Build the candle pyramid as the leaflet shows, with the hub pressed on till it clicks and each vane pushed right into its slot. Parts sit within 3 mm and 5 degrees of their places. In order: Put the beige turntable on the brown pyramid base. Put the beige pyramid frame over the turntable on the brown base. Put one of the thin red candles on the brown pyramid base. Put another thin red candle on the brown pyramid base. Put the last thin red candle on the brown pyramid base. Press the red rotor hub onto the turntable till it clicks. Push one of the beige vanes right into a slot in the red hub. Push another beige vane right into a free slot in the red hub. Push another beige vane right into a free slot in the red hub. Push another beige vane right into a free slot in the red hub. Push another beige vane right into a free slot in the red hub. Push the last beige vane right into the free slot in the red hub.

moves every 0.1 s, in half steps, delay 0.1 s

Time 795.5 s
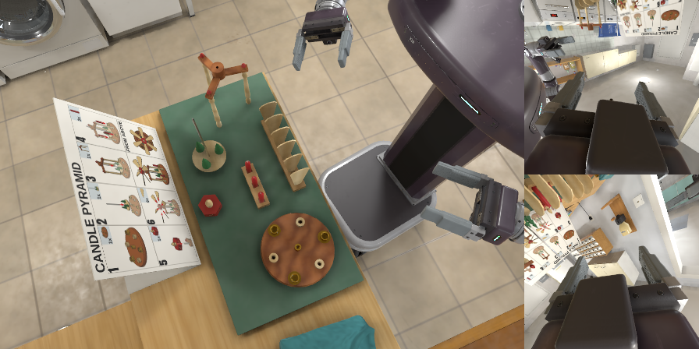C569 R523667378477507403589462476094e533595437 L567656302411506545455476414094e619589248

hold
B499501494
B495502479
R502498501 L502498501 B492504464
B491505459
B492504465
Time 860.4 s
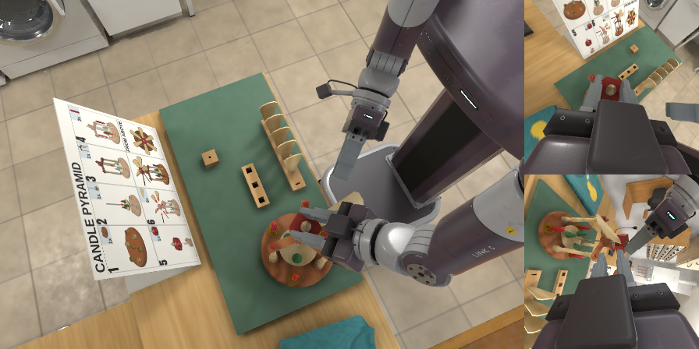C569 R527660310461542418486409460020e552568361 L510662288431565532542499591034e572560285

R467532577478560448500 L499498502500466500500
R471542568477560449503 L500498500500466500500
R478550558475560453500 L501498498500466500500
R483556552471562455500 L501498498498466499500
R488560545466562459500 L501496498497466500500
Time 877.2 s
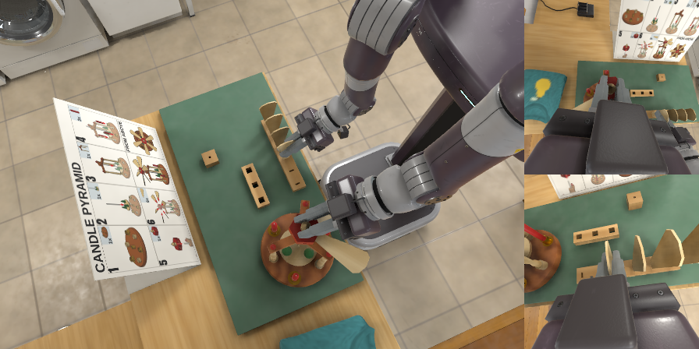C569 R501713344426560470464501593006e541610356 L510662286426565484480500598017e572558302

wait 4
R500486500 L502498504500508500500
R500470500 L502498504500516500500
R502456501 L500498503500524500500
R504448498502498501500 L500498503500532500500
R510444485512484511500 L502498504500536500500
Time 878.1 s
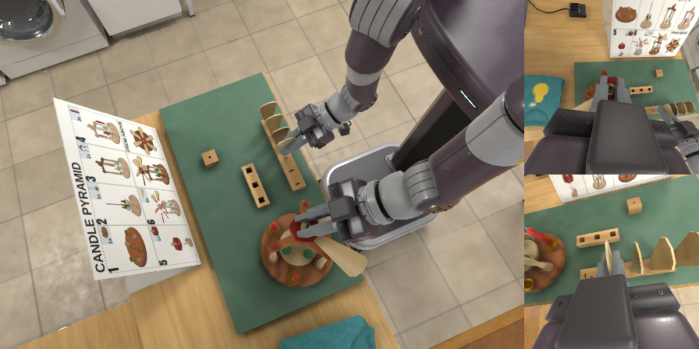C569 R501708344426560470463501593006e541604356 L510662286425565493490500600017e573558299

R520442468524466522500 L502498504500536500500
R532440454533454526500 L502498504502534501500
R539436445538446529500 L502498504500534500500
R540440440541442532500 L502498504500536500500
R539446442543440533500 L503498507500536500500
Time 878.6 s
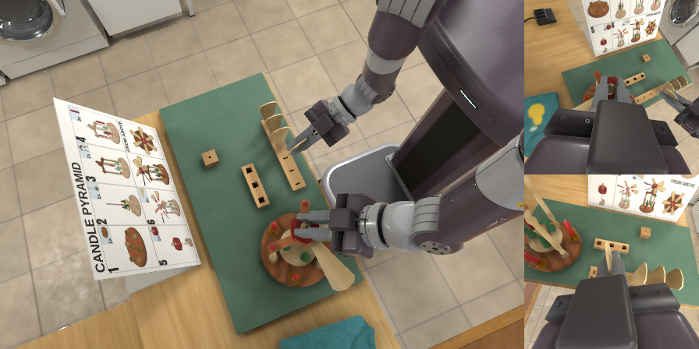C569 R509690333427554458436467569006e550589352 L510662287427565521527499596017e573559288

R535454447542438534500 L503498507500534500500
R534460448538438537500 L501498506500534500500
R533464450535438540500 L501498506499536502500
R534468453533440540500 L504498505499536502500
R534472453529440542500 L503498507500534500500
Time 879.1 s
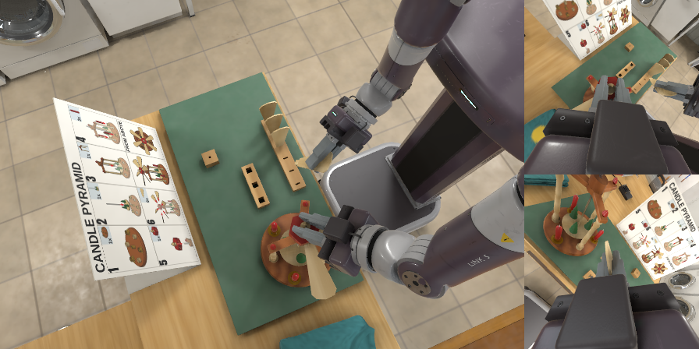C569 R518680320437550441430430515006e554582352 L510662288436565542554499584017e571562282

R533472450526438546500 L503498507500532500500
R534474448525440547500 L504498505500526500500
R536476449524440546500 L502498504500520500500
R536476449522442545500
R532476452519446543500
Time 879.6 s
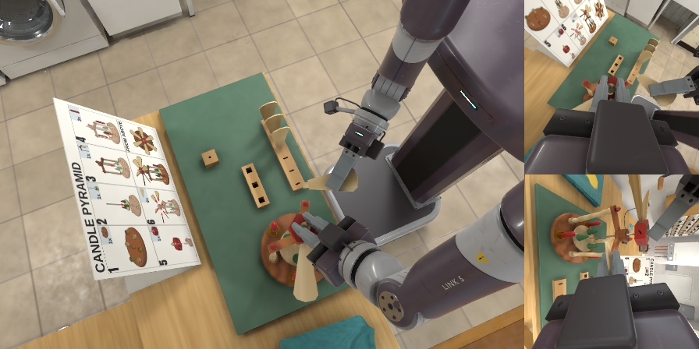C569 R527673305454545423473411464006e555578352 L510662288450565558575499566017e569566278

R526480457515452538500 L502500504500500500500
R519482462512460531500
R511486471509470521500
R503490478507478515500
R500496490504488508500
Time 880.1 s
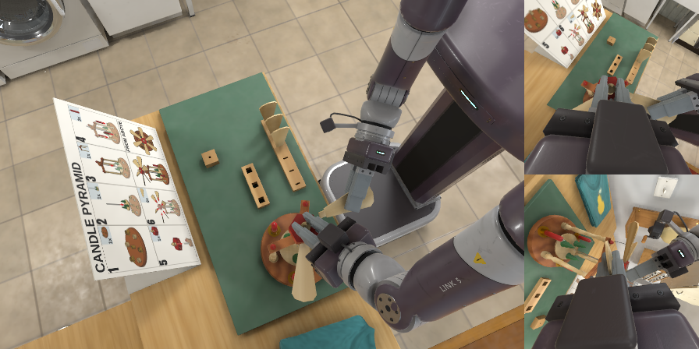C569 R533668294472544415520416450006e554574353 L510662288451564558576499565017e568566278

hold
hold
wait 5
R499496502
R496496502499500502500
R493496503
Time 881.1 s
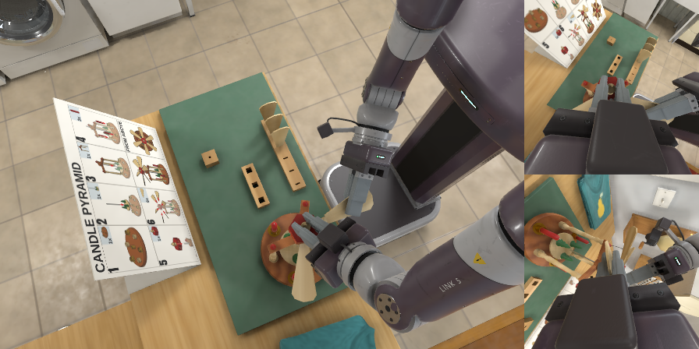C569 R532667292475545414526418449006e553574353 L510662288451564558576499565017e568566278

R494498501
R496498499
R497498500
R496498499
R493498500
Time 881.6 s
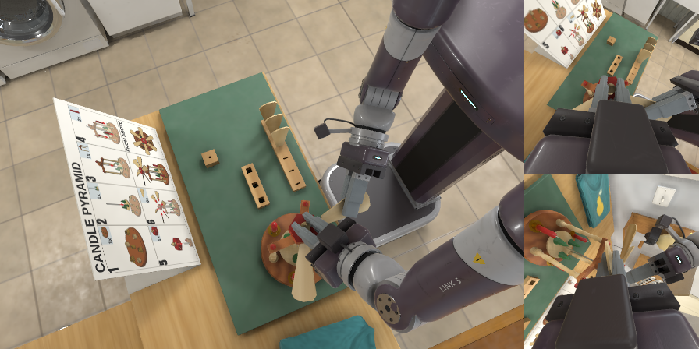C569 R531667291475545414526418450006e552574353 L510662288451564558576499565017e568566278

R491498499
R491498496
R492498497
R494498498
hold
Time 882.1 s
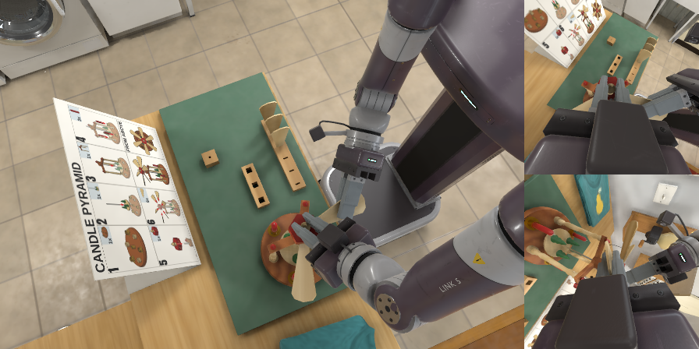C569 R528667290475545414526418450006e551574353 L510662288451564559576499565017e568566278

hold
R500498503
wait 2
R500498503500500500515 L502500504500500500517
R500498503500500500514
hold
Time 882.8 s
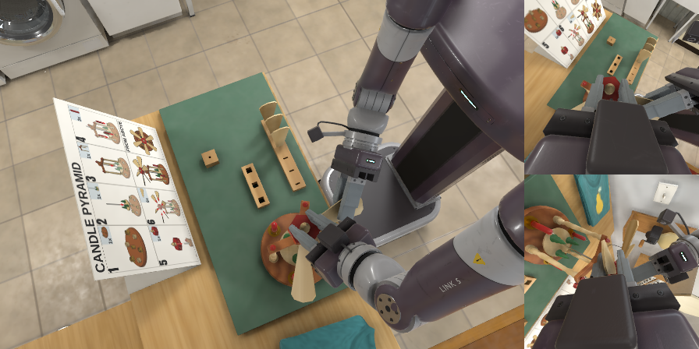C569 R528667290475545414526418449020e551574353 L510662288451564559576499565034e568566278

hold
hold
L500498503
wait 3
R504490515 L500498503500494500500
R509482529 L500498503500484500500
R513476541 L500498503498476499500
R515474552497504498500 L499498502498470499500
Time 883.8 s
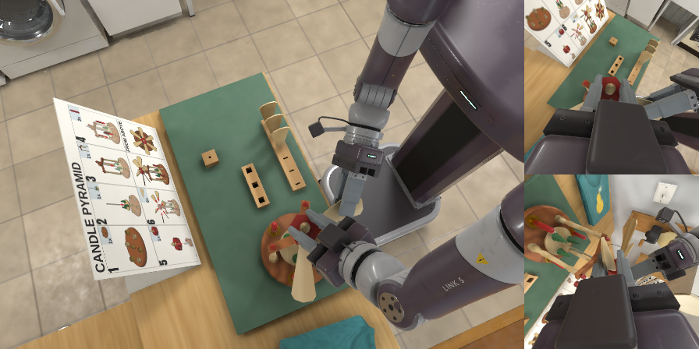C569 R528665293475545414526418449020e551572355 L510662288447564556572498570034e569565279

R508476557490516486500 L499498502500466500500
R499480560484532471500 L500498500499466502500
R485488566479546461500 L500498500499466502500
R475500573478554452503e494504505 L500498500500466500500
R464510578477558449500e485508504 L498498499498466499500
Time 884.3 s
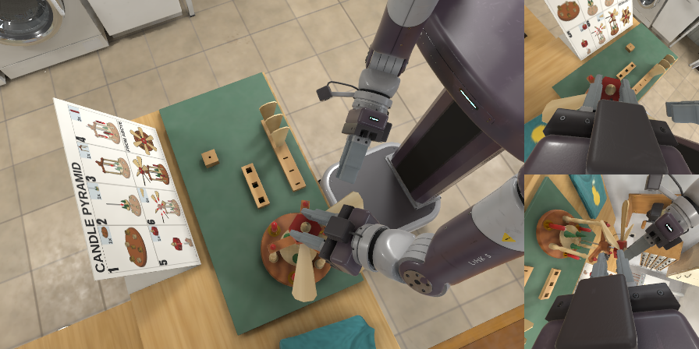C569 R529660308465542416499410456020e552567360 L510662288433565537547499588034e572561284

R456518579477560449500 L498498499498466499500
R451528580476562451500 L500498500500466500500
R448534581475562453500 L500498500500466500500
R451542580472562453500 L501498498500466500500
R456550579471564455500 L501498498500464500500
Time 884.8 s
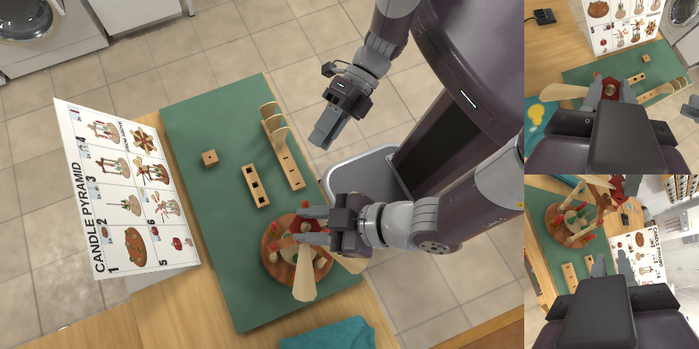C569 R517666329444546432442419493023e546571363 L509662287425565513517499599034e573559291

R464558575467564457500 L501498498500464500500
R474562572465564460500 L503498500498466499500
R485568566462564463500 L503500500498474499500
R494570560460564467500 L503498500500480500500
R504572550460560467500
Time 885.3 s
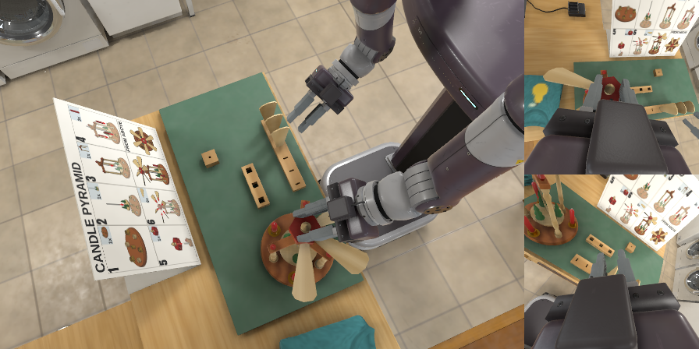C569 R508682349430553452429455554023e538585365 L510662286425566490486500599034e572558300

R510572541462556471500
R508568530469548475500
R503560520473538479500
R494546508482526487500
R489532502490514493500
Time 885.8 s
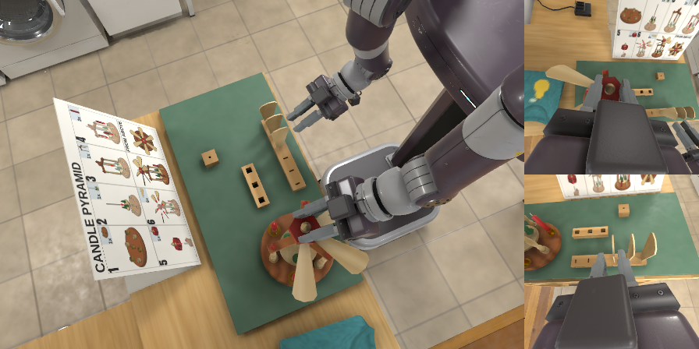C569 R509701358426559468458496591023e538602361 L510662286426566486482500598034e572558302

R493516500
R499502502500502497500
hold
R502498501
hold
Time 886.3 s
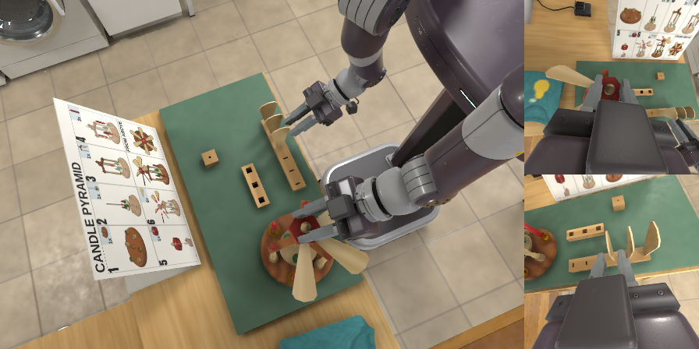C569 R507706358426560470464502593023e537605361 L510662286426566487482500598034e572558302

hold
R489508495 L502500501
R478518489 L503500500499498502500
R474522489
R474522489
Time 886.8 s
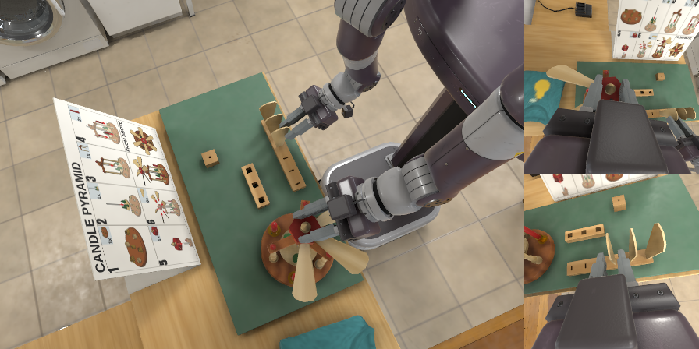C569 R503709356426560470464501593023e535608362 L510662286426565486481500598034e572558302

R477520491
R481514492
R488510496
R494504498
hold
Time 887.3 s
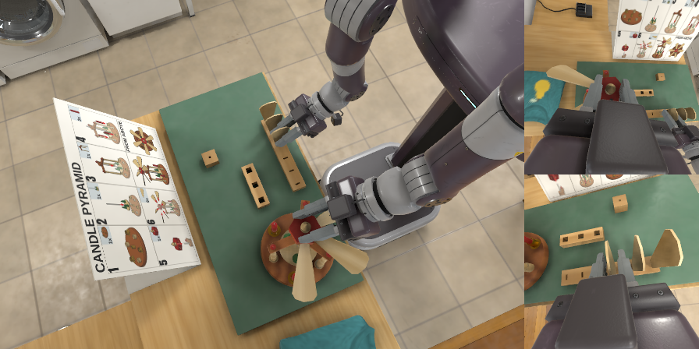C569 R498713354426560470464501593023e533611363 L510662286426565486481500598034e572558302

hold
R502498501500500500476 L502498501500500500466
hold
hold
hold
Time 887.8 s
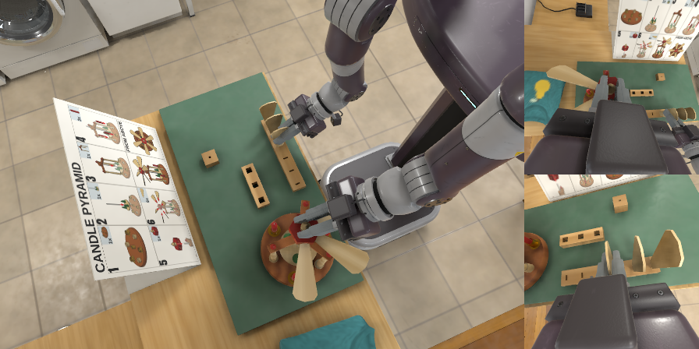C569 R498713354426560470464501593006e533611363 L510662286426565486481500598016e572558302

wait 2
R502486501 L502500501500508500500
R502470501 L500500503500516500500
R503456500 L502500504500524500500
R502448497503496502500 L502498504500530500500
R510446483514482512500 L502498504500534500500
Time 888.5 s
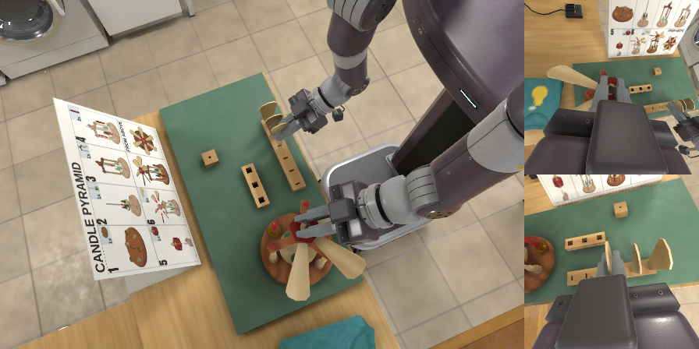C569 R498706354426560470463501593006e533605363 L510662286424565496495500600016e573558298

R520444465525468520500 L502498504500536500500
R530440448533454526500 L502498504500536500500
R537440438538444529500 L503500502500534500500
R538444436540440531500 L502500504500534500500
R537448438541438532500 L503500507500534500500
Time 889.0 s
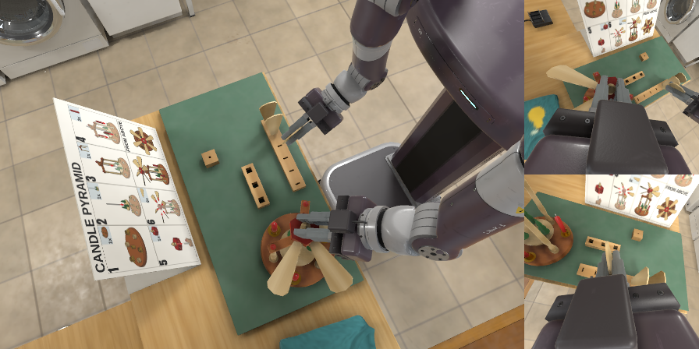C569 R505691341428555458435467568006e540592359 L510662287427565521527499596016e573559289

R534456441539438535500 L501500506500534500500
R535462444536438535500 L502500504500534500500
R535466444534438539500 L501500506500536500500
R538468443532438542500 L503498507500534500500
R539470442529438545500 L503498507499534502500
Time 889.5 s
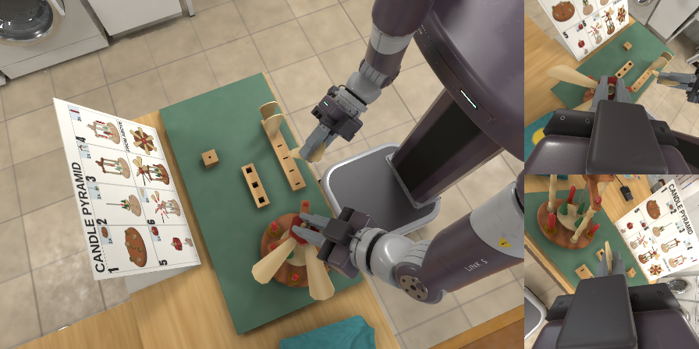C569 R514680325439550439432428509006e547583356 L510662288438565544557498582016e571562282

R540472440526438546500 L504500505499532502500
R542472437525438547500 L502500504500528500500
R545472434522440548500 L501500506498520499500
R546474432520442548500 L501500506498510499500
R542474434518446544500
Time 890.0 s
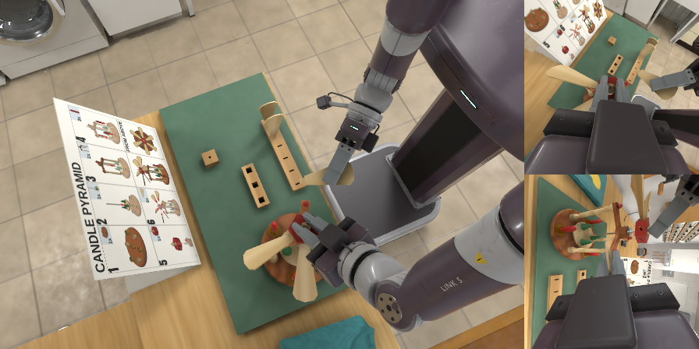C569 R527672306459544420484410459006e552578354 L510662288451565558576499565016e568566278

R536476439514454539500
R529480449513462534500
R518484461511470525500
R509488474507478517500
R504494488503488510500
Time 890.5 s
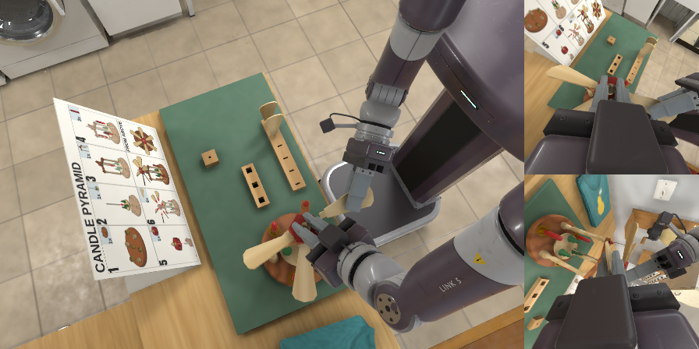C569 R533667293473544414522416450006e554575353 L510662288451565558576499565016e568566278

hold
hold
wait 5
R497498500
R493496500502500501500
R491496499
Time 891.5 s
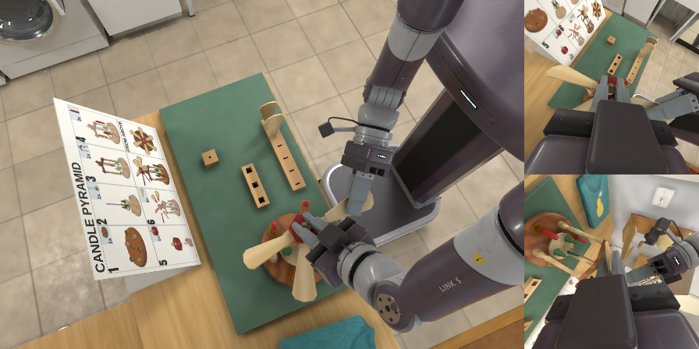C569 R532667292474544414526417450006e553574353 L510662288451565558576499565016e568566278

R493498500
R497498500
R497498500
R497498500
R496498499
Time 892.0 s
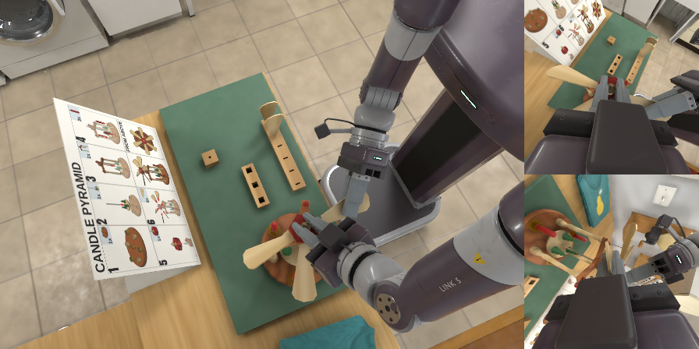C569 R531667291474545414526418449006e553574353 L510662288451565558576499565016e568566278

R491498499
R490498497500500500500
R490498497
R494498498
R496498499
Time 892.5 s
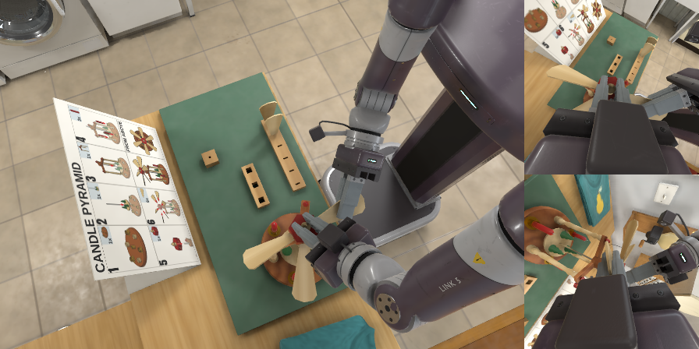C569 R528667290474545414526418449006e551574353 L510662288451565558576499565016e568566278

hold
hold
R499498502500500500514 L502500504500500500518
hold
hold
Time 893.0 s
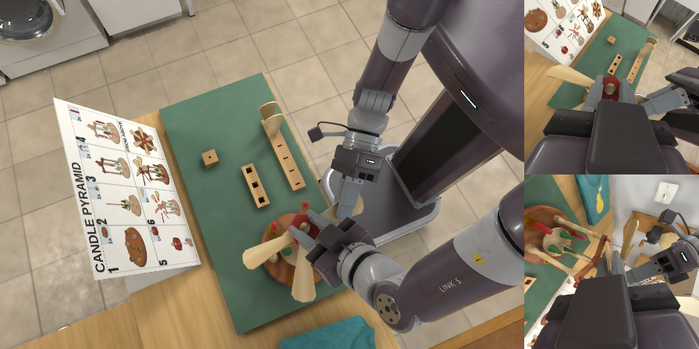C569 R527667290475545414526418449019e551574353 L510662288451564559576499565034e568566278

hold
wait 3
R504490515 L499498504500492500500
R509484529 L498498503500484500500
R514476542 L498498503499474502500
R513472551497502498500 L500498503499468502500
